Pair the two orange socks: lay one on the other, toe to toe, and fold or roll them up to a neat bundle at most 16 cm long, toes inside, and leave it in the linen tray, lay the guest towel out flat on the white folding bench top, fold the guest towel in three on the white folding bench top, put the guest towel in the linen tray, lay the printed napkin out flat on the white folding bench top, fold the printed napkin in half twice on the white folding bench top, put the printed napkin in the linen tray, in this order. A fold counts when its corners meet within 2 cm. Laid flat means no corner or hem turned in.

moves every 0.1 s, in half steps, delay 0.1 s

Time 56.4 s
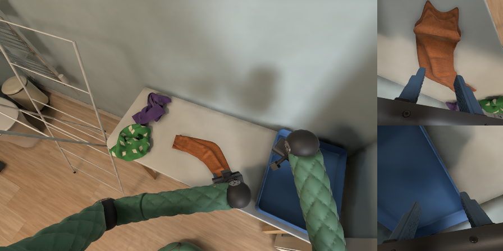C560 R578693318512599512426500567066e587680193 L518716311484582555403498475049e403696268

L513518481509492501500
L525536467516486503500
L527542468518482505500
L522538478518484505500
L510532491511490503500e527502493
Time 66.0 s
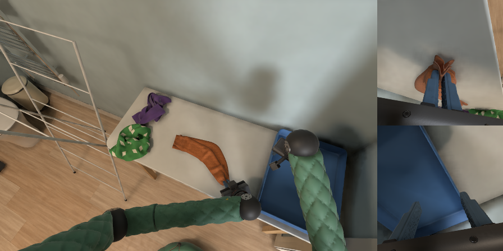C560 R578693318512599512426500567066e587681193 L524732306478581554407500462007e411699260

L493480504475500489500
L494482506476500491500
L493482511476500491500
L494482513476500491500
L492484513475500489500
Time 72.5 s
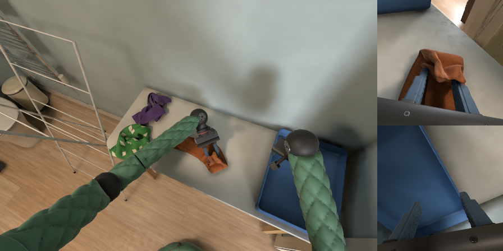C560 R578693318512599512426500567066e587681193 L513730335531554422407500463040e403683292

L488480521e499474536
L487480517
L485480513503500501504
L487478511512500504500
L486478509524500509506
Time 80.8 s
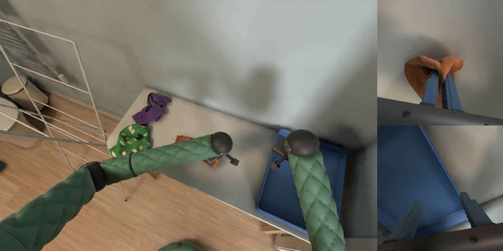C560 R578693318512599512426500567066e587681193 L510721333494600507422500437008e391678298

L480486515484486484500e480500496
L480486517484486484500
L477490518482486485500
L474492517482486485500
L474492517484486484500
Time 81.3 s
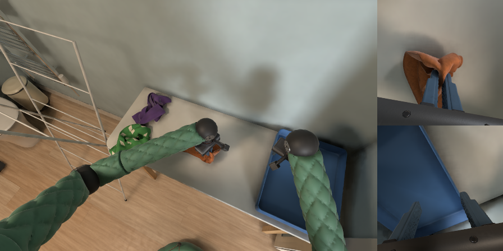C560 R578693318512599512426500567066e587681193 L505719338508599492431500428008e383679295

L475496514486486482500
L477496514486486482500
L475498514486486482500
L476500516486488482500
L476502516486488482500
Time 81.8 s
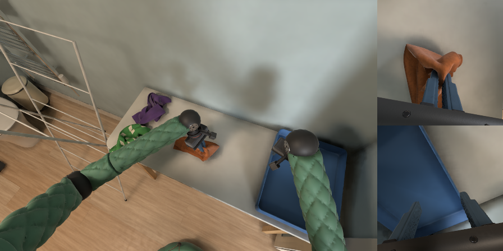C560 R578693318512599512426500567066e587681193 L498719343526595480440500420008e375681290

L480500515486486482500
L481502513487486481500
L481506513489486480500
L481510513489486480500
L483512512489486478500
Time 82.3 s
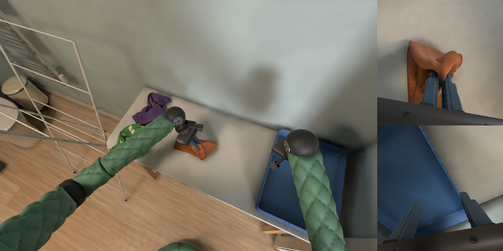C560 R578693318512599512426500567066e587681193 L493720347544586474450500414008e370684282

L486516509489486478500
L487516506489486480500
L491514505491486480500
L493514504491486478500
L494516502491486478500
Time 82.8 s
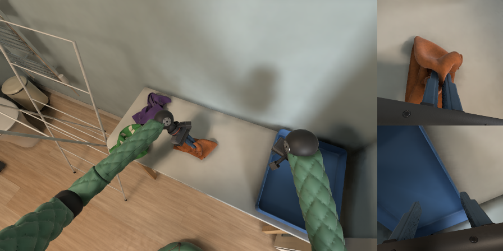C560 R578693318512599512426500567066e587681193 L490725349563573473461500408008e367689273

L494520500491486480500
L496522499493486479500
L497520499493486479500
L499514498496490487500
hold
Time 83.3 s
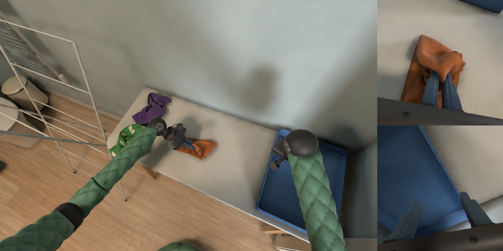C560 R578693318512599512426500567066e587681193 L489730350578558477471500404008e368693263

hold
hold
hold
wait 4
L495496497
L489494497
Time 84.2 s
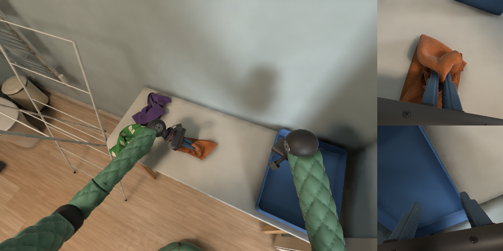C560 R578693318512599512426500567066e587681193 L489730350578558477472500404008e368693262

L484494497
L484494497
L487494498
L491494499
hold
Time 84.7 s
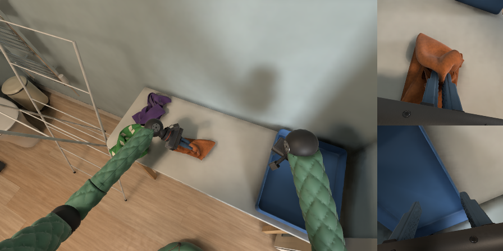C560 R578693318512599512426500567066e587681193 L485729350578558477472500404008e365693262

L499498498500500500515
L499498498500500500507
hold
hold
hold
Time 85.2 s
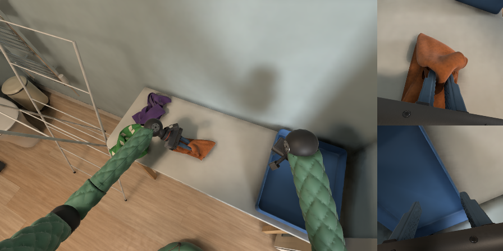C560 R578693318512599512426501567066e587681193 L485729350578558477472500404015e365693262

hold
L499496498500500500507
hold
L501498497
hold
L499498498500500500508
hold
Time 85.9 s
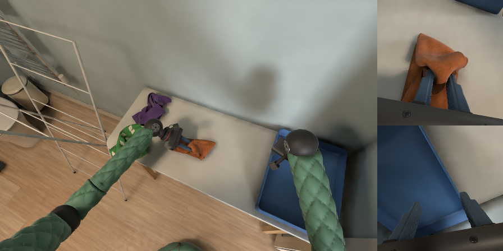C560 R578693318512599512426501567066e587681193 L485729350578558477471500404030e365693262

L499496498500500500507
hold
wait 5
L501496496
hold
hold
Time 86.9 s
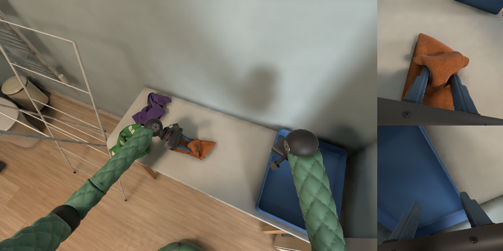C560 R578693318512599512426501567066e587681193 L485729350578558477471500404037e365693262

hold
L496496499
L489492499
L483486499
L477482501
L475476506
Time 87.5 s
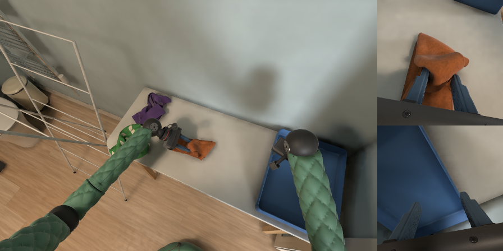C560 R578693318512599512426500567066e587681193 L483727350578558477472500404037e363692261

L473470513501502502509
L464464520504504513500
L458458526508506525514
L449446536510508530500
L446442541510508530500
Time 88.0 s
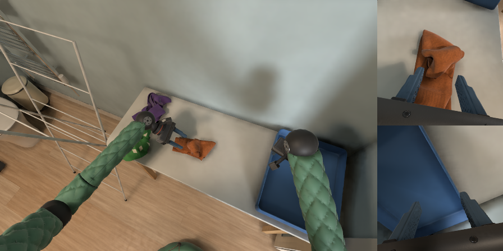C560 R578693318512599512426501567066e587680193 L473719355570568477469500405055e355685271

L463458529507504521500
L486482509
hold
hold
hold
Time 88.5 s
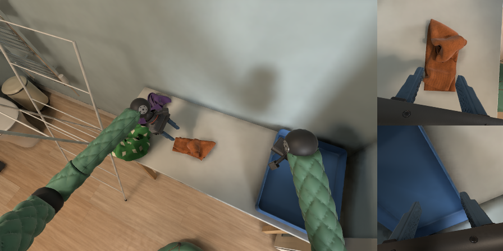C560 R577693319512599512426501567066e587681193 L467712360560577478466499406055e351681276

hold
L501498497
hold
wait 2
L513496489507514502500
L526496483513528506503
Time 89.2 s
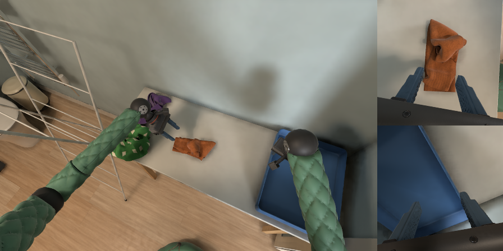C560 R577693319512599512426501567066e587681193 L467712360560577477465500406055e352680277

L532494483515534508500
L533494485515534508497
L534494487515534508500
L532492489515534508492
L530494488515532506500
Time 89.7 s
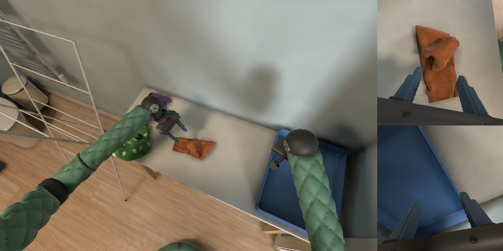C560 R578693319512599512426501567066e587681193 L476712356546584472438508422050e358677287

L527494487515532506500
L527496485515534508500
L526496483515534508500
L525496486515532508500
L525494487513532508497
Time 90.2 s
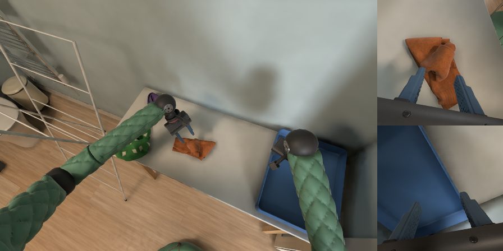C560 R578693318512599512426501567066e587681193 L483712353532590472417513446050e364674295

L524494490513534508507
L526494489515534508500
L523494488515532506500
L523494488515534506497
L522496491515534508507
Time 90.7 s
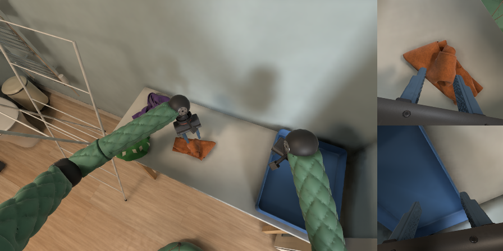C560 R578693319512599512426501567066e587681193 L490711351518595476404512476047e370670302

L524496490515534508500
L522496491515532508500
L520496491515532508500
L520498491515534508500
L522500489515534506496e530482528
